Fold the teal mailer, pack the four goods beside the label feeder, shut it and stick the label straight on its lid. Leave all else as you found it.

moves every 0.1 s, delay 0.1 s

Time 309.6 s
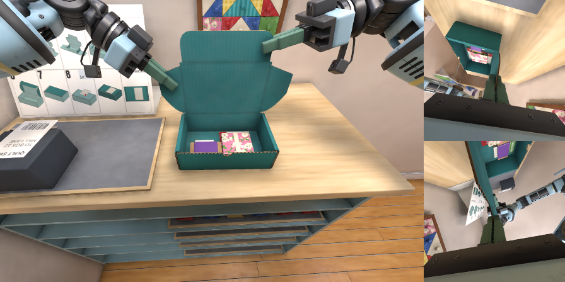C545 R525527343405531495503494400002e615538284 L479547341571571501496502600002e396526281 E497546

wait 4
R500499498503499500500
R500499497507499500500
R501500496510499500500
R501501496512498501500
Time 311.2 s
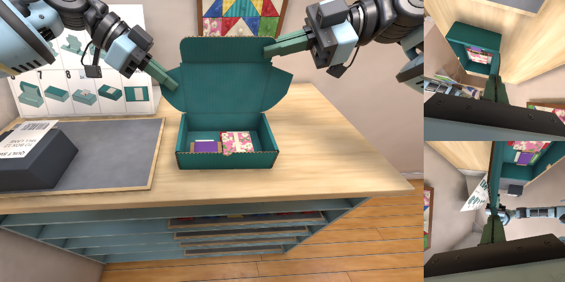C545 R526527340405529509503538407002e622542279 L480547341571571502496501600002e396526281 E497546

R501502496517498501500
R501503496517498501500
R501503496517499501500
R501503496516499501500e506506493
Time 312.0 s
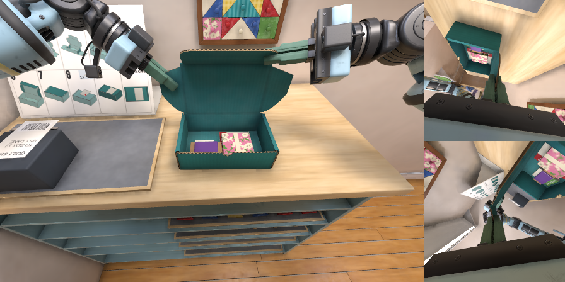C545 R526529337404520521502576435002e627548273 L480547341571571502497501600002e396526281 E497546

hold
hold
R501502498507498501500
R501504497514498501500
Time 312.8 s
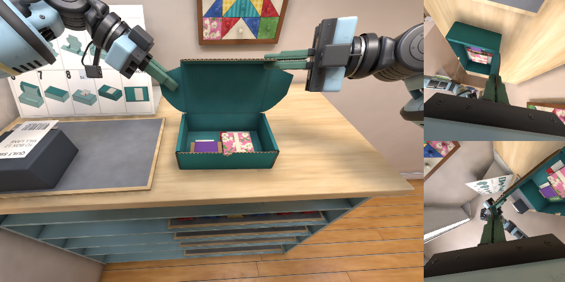C545 R526531336404513526501591459002e628552271 L480547341571571501497501600002e396526281 E497546

R501505497517498500500
R501505498516498500500e500512496
R501506498516498500500
R501506498516498500500
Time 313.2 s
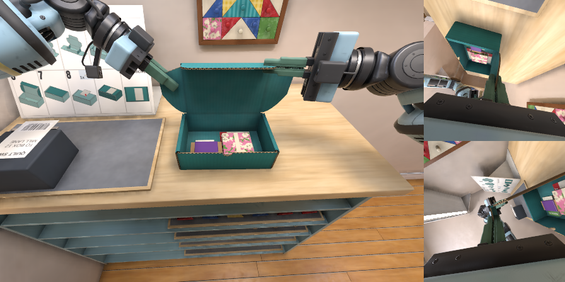C545 R526533335404505528500598482002e629558269 L480547341571571501497501600002e396526281 E497546

R500506499516499500500
R500506499516499500500
R500507499516499500500
R500507500516499500500
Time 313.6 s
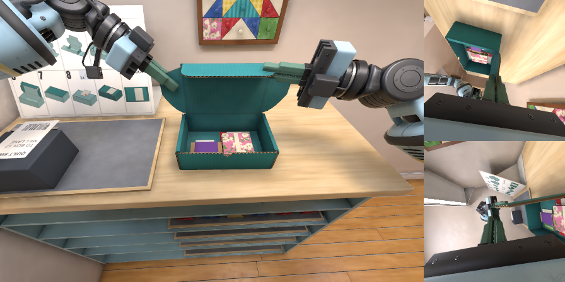C545 R526534335404498528500600507002e628564268 L480547341571571501497501600002e396526281 E497546

R501506500515498500500 L498500501498499500500
R501506500513498500500e495515499
R501505499508499500500
hold
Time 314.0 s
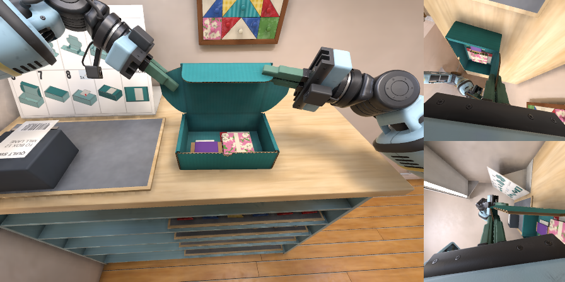C545 R526536335404491527499596528002e625571267 L480547341571571501497502600002e396526281 E497546

R501503499
hold
R500500500500500500500
hold
hold
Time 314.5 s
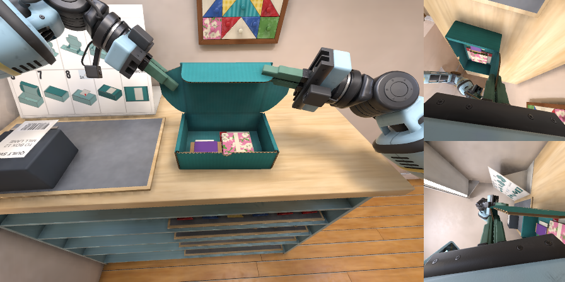C545 R526535335404491528499596529002e625571267 L480547341571571501496502600002e396526281 E497546

hold
R500500500500500500500
hold
hold
hold
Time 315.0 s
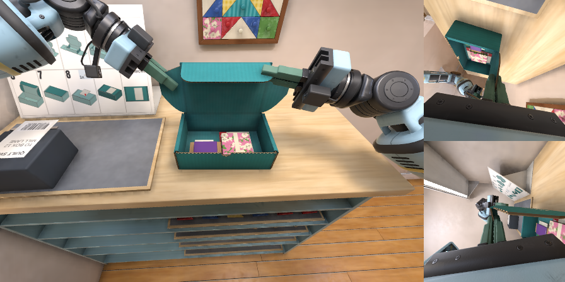C545 R526535335404491528500596528002e625571267 L480547341571571501496502600002e396526281 E497546

R500500500500500500500
hold
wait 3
R500500500500500500514
R500500500500500500512
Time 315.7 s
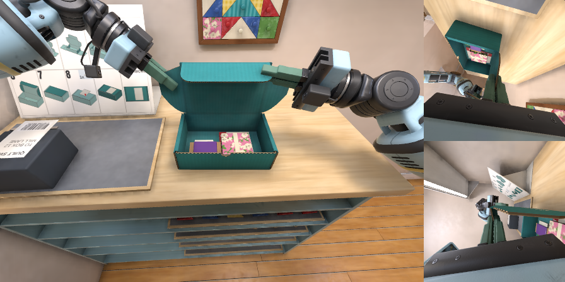C545 R525535335404492528500596528002e625571267 L479547341571571501496502600002e396526281 E497546

hold
hold
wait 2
R503503499500499500500
R509504498500498500505
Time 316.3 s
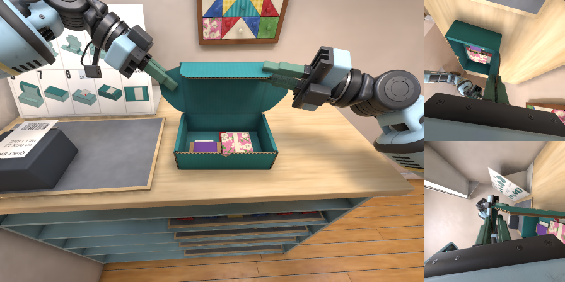C545 R526535335404491528500596528014e625571267 L479547341571571501496502600002e396526281 E497546

R513505497500498500500
R514504497
R514502497500499500496 L500500500
R512502497
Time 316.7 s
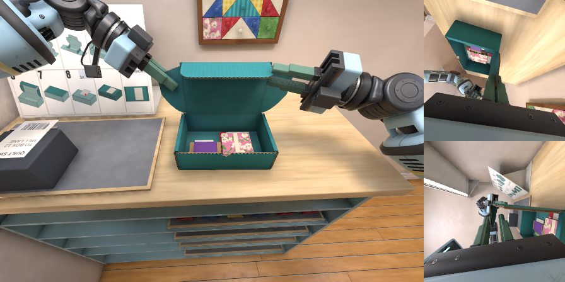C545 R531536334404491526499596528019e627572264 L479547341571571501496503600002e396526281 E497546

R511501497
R511500497
R511499498503499498510
R509499500508496494500
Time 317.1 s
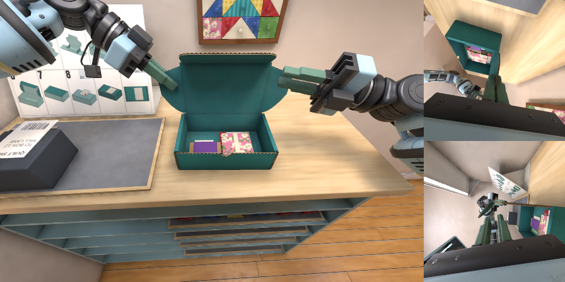C545 R536537333404492525499596528016e629573261 L479547341571571501496503600002e396526281 E497546

R507498501511493491500
R507498502513492490500
R508498502513492490500
R508497502513492491500
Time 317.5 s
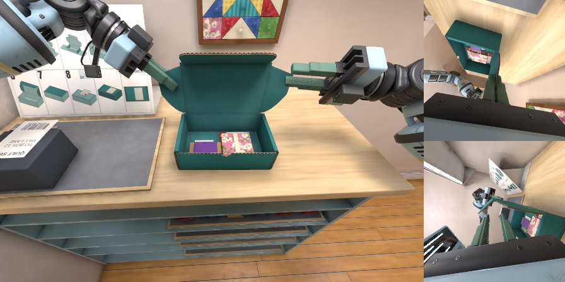C545 R539536333401501515507589545026e627571264 L479547341571571501496503600002e396526281 E497546

R508497501512492490500
R508498501512492490500
R508499501513492490500e496487512
R508499502513492490500
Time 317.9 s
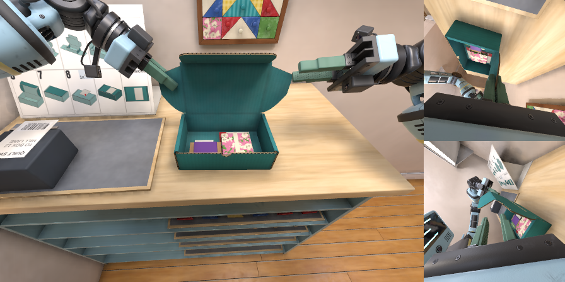C545 R543535334401513504513578562026e624568270 L479547341571571501496503600002e396526281 E497546

R508498503513492490500
R508499503513492490500
R507500503513493490504
R504501504512493490500
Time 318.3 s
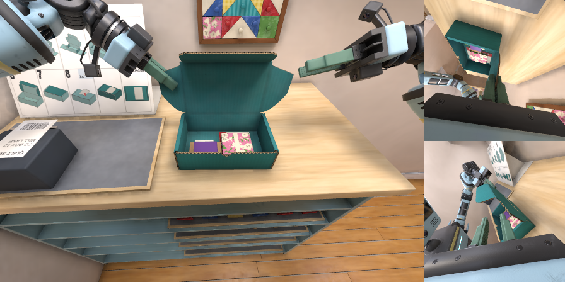C545 R546534335404527496515562577026e622562275 L479546341571571501496503600002e396526281 E497546

R501501506512492490500
R500502506513492490500
R500502506513492490500
R501502506513492490500
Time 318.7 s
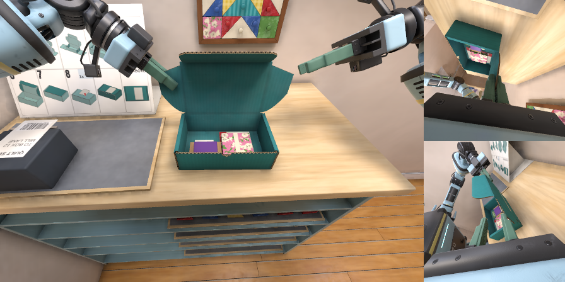C545 R547535337410542492513544589030e618556281 L479546341571571501496503600002e396526281 E497546

R500502507512493490500
R500502507513493490500
R501501507513492490500
R502501506513492490500
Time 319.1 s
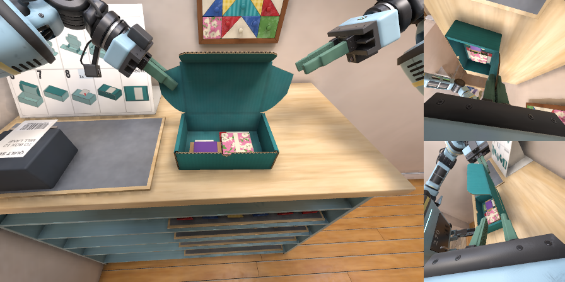C545 R547536340418557492507524597030e613551285 L479546341571571501496503600002e396526281 E497546

R501501506512492490500
R501501507512493490500
R501500506511494492500
hold
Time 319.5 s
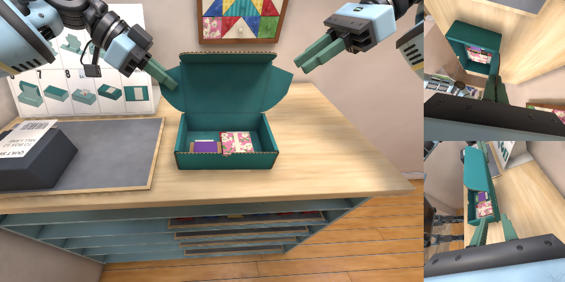C545 R548536343428569494498506600030e609546288 L479546341571571501496503600002e396526281 E497546

hold
hold
R497503500500500500503
R493507499500501500500e502502498
R491508499500501499495
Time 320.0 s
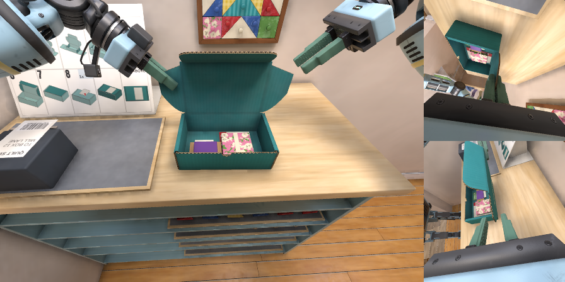C545 R547537343429570495496503600033e609545289 L479546341571571501496503600002e396526281 E497546

R491507498500501499489
R490510498500501500500
R488512499
R487512499
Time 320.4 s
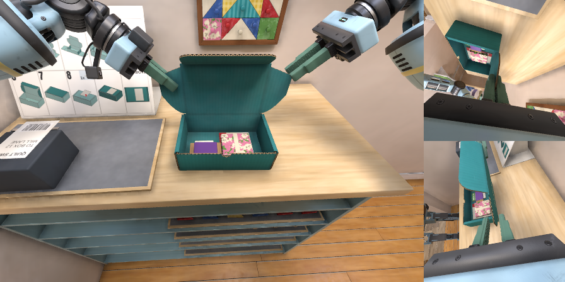C545 R543541343430571496498503600022e609548289 L479548341571571501496503600002e396527281 E497546

R487511500500500500494
R490509500
R494506500
R496504499
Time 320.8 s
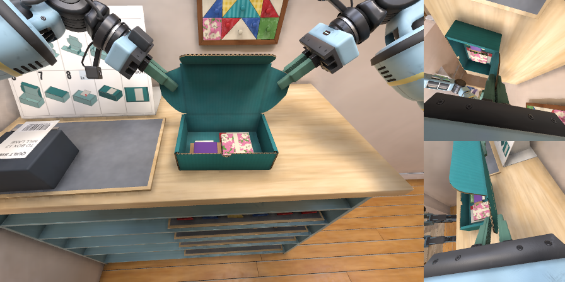C545 R538546343430571497498503600016e608551289 L479547341571571501496503600002e396527281 E497546

R497503499
R498502500
hold
hold
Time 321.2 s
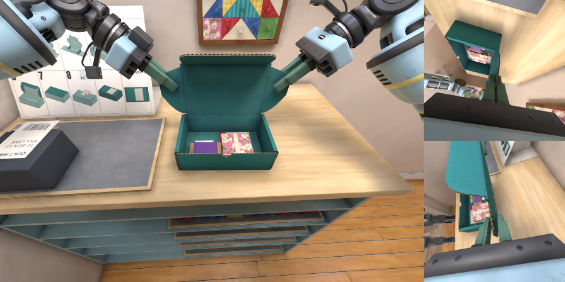C545 R537547342430571497498503600016e607552289 L479547341571571501496503600002e396527281 E497546

hold
R500500500500500500484
hold
hold
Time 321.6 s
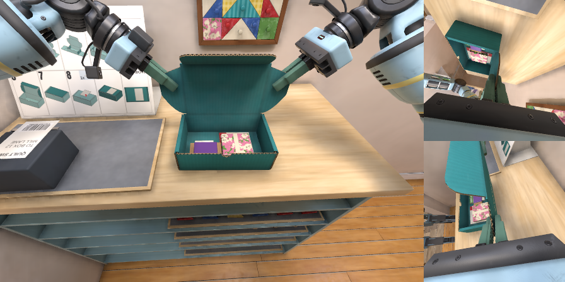C545 R537547342430571497498503600003e607552289 L479547341571571501496503600002e396527281 E497546

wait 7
R500500499500502500500 L500500499500498500500
R500500499500504500500 L500500499500496500500
R500500499500506500500 L500500499500493500500
R499500498500508500500 L500500499500491500500
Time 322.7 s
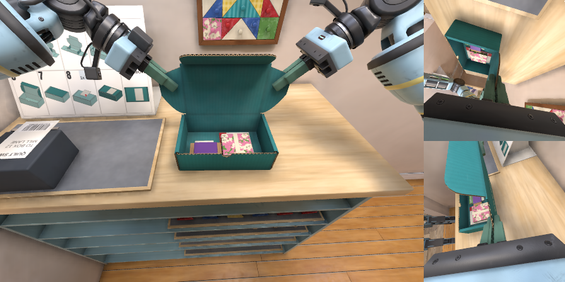C545 R537547342430571499501503600002e608552288 L479547341571571503493503600002e395526280 E497546

R499500498500510500500 L500500499500490500500
R499500499500511500500 L501500499500489500500
R499500499500513500500 L501500498500488500500
R499501498500514500500 L501500498500486500500
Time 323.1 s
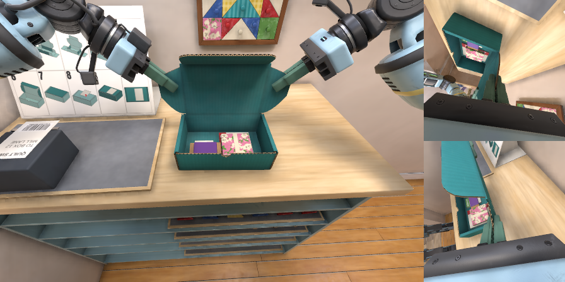C545 R537547342430571509515502599002e612553286 L479547341569571513479502598002e391525277 E497546

R499501497500514500500 L501500498499486500500
R499501497500514500500e511497493 L501500498499486500500
R499501498499514500500 L501500498499486500500
R499501498499514500500 L501500498499486501500
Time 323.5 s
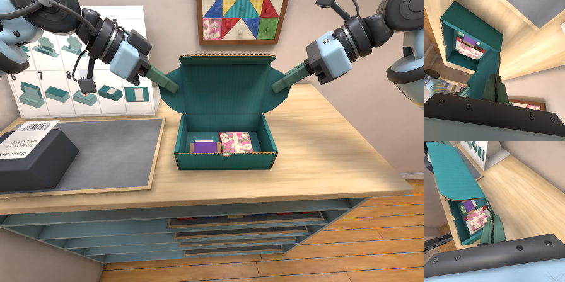C545 R536547340434571523535502594002e616553283 L480547340565571527459502591002e388521274 E497546

R499501498500514499500 L501500498500486501500e499483493
R499500498500513499500 L501500498500486500500
R499500499500513499500 L501500499499486501500
R499500499499514499500 L502500499499486501500
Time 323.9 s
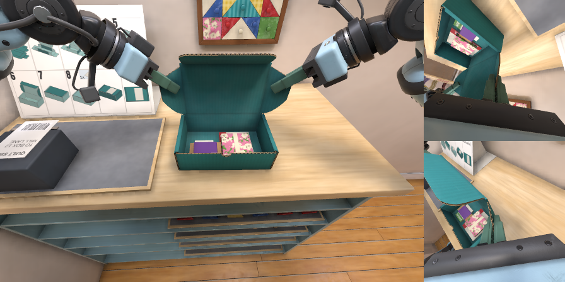C545 R536547340440572536554502584002e619552281 L480547339558571540441502581002e387515271 E497546

R498500498500514499500 L502500499500486501500
R498500498500513500500 L502500498500487500500e505495501
R499500499500508500500 L501499499500491500500
hold
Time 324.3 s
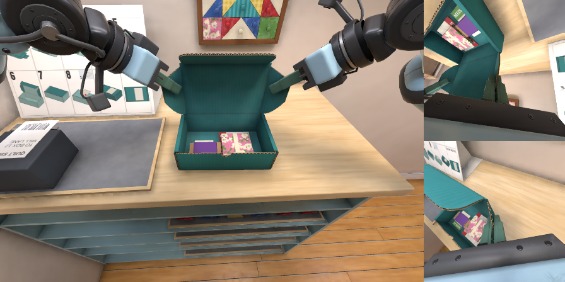C545 R535547339449572548570502572002e619550281 L481547338548572551426502567002e389510270 E497546

hold
hold
R499500499500506499500 L501500499499494500500e502503504
R498501498500512499500 L502500499499488500500e505503506
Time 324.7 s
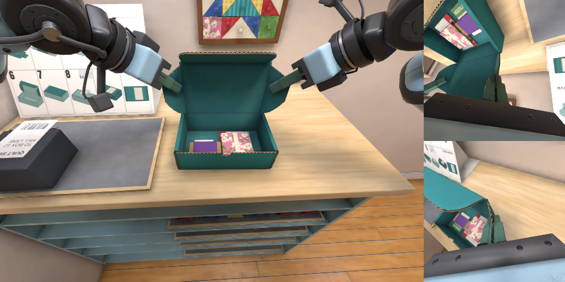C545 R535546339450572549571502570002e619550281 L481546338546572552424502565002e389510270 E497546

R498500498500514499500 L502500498500486500500
R498501498500514499500 L502500498500487500500
R498500499500514500500 L503500499500487501500e511496507
R498500499500513500500 L502500500500486501500e512501510
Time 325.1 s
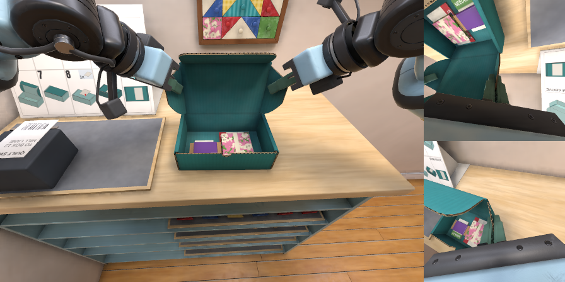C545 R535547338461572557584501555002e617548283 L481547337536572560413502550002e392509272 E497546

R497500499500513499500 L502500499500486500500
R497501499500514499500 L502501499499486500500
R497501499500514500500 L503500499499486500500
R497500499500513500500 L503500499500486501500
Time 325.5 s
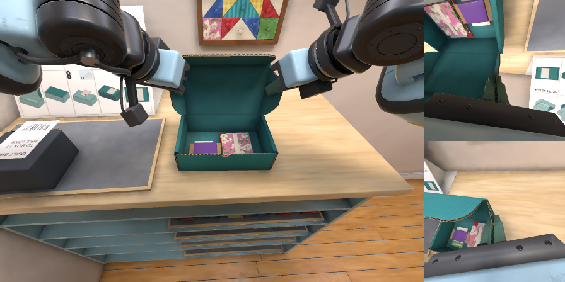C545 R534547338474572564593501536002e612547286 L482547337522572566405501530002e397509276 E497546

R497500499500513499500 L503500499499487501500e518498508
R497500499500513499500e485492510 L503501500499487500500e517504510
R497501500500512500500e488487507 L503501500499487500500
R497501500500511500500e490483505 L503501500500488500500
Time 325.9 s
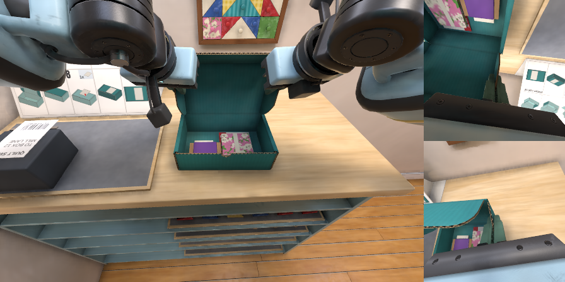C545 R533546337489573568599500516002e606543290 L483546337507572569400501510002e405507279 E497546

R497501500500510500500e491484504 L503500499500490500500
R497501500500509500500 L503500499499492500500
R497501500500508500500e493489503 L502500500499493500500
R498501500500506500500 L502501500499494500500
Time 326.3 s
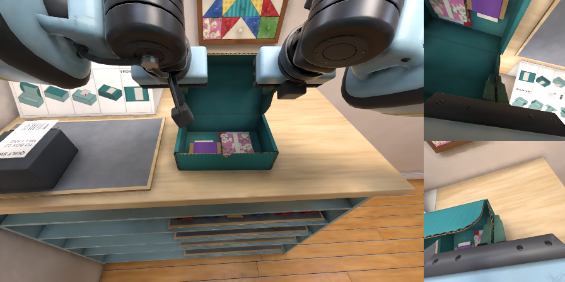C545 R532547337500572569600500499002e602538292 L484547337495572569400500493002e411505281 E497546

R498501500500503500500 L502500499499496500500
hold
hold
Re504494498 L501500500500501500500
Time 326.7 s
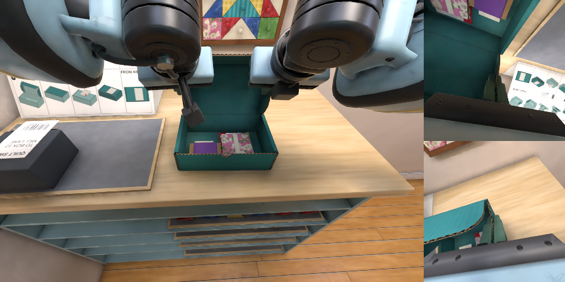C545 R532547337505572569600500493002e600536293 L484547337490572569401500486002e414504282 E497546

R499501500502499500500 L501500500501501500500
R499501500503499500500e505494497 L501501500503501500500
R499502501504500500500 L502501500504501500500
R499502500505500500500e505497498 L502501500505501500500
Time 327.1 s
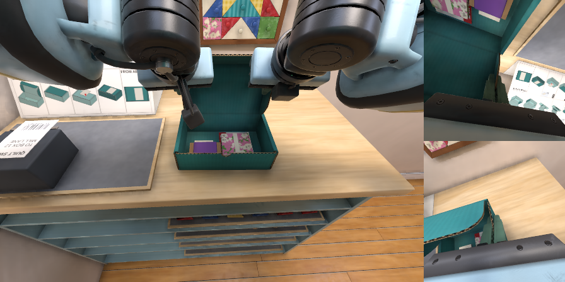C545 R532547337505571571600500493002e602533292 L484547337491570570401500487002e414504281 E497546

R499502500507499500500 L502501500506501500500
R499502500507499500500 L502501500507501500500
R499502501507499500500 L502501501507501500500
R499503500507499500500 L501502500507501500500
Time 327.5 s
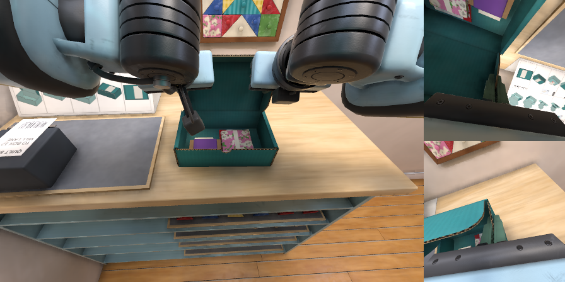C545 R532546336505564577600501493002e603531291 L484546337491563577401501487002e414504281 E497546

R499503500507499500500 L501502499507501500500
R499503501507499500500 L501502500507500500500
R499503501507500500500 L501502501507500500500
R499503501507500500500 L501502501507501500500
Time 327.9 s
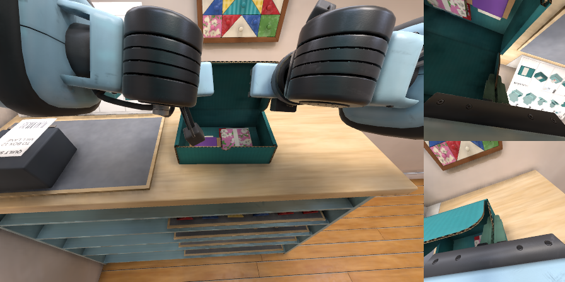C545 R532547337504556583600502493002e604533291 L484546337490555583401503487002e414505281 E497546

R499504500507499500500 L501503500507501501500
R499504501507499500500 L501503500507501501500e503498502
R499504501507499500500 L501503500507500501500
R499504501507499500500 L501503501507500500500
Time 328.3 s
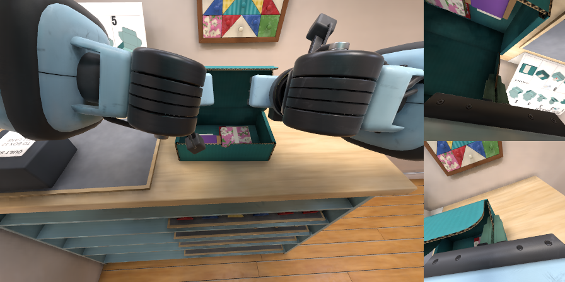C545 R532549337505547588600503493002e605536291 L484548337490546588401504487002e414506282 E497546

R499505501506500500500 L502504500506501500500
R499503501504500500500 L502502500504501501500
hold
hold
